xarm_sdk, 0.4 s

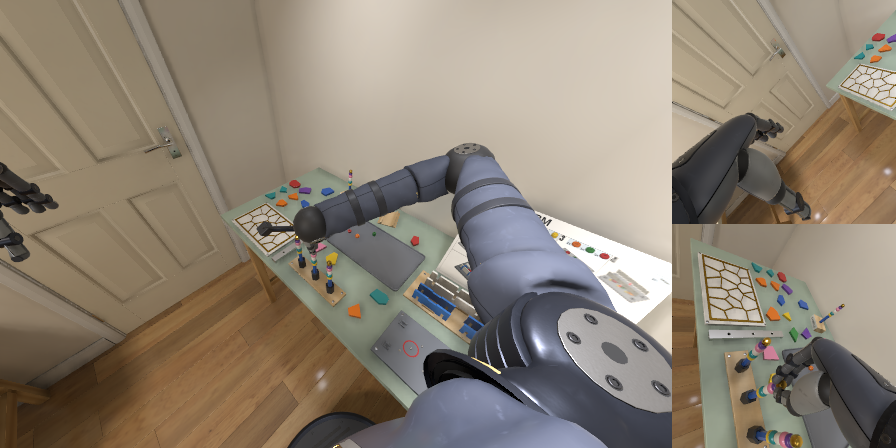R 521 -201 162, 0 0 -100, 88 -47 0, 3, tips 13 37 124, 24 53 125, 6 58 126, -10 43 56, -22 41 51. L 549 217 439, 0 0 -100, -100 0 0, 96, tips 15 12 123, 21 -106 124, 4 -106 125, -13 -107 122, -28 -104 102. Base. Head -31 44. Camera 121 -42 664, 62 -37 -69, -51 -86 0
right.set_servo_cartesian([521.5, -201.1, 161.6, -179.9, -0.1, 61.9])
right.set_gripper_position(31)
right.move_thumb(13.2, 37.0, 123.9)
right.move_index(23.8, 52.6, 125.2)
right.move_middle(5.8, 58.2, 126.0)
right.move_ring(-9.7, 42.9, 55.9)
right.move_little(-21.7, 41.4, 50.9)
left.set_servo_cartesian([548.6, 216.7, 438.8, 179.9, 0.0, -89.9])
left.set_gripper_position(850)
left.move_thumb(15.1, 12.0, 123.1)
left.move_index(21.1, -105.7, 124.2)
left.move_middle(4.0, -106.2, 125.3)
left.move_ring(-12.6, -106.9, 121.5)
left.move_little(-28.1, -104.4, 102.2)
base.move(0.0, 0.0, 0.0)
head.move(-30.8, 43.5)

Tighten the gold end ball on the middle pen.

right.set_servo_cartesian([520.9, -201.0, 161.5, -179.9, 0.3, 50.3])
right.set_gripper_position(0)
right.move_thumb(18.2, 46.8, 120.9)
right.move_index(22.8, 51.4, 124.1)
right.move_middle(5.8, 49.2, 122.0)
right.move_ring(-9.8, 43.2, 55.7)
right.move_little(-21.2, 40.8, 51.5)
left.set_servo_cartesian([548.7, 216.7, 438.7, 179.9, 0.0, -89.9])
head.move(-30.7, 43.6)
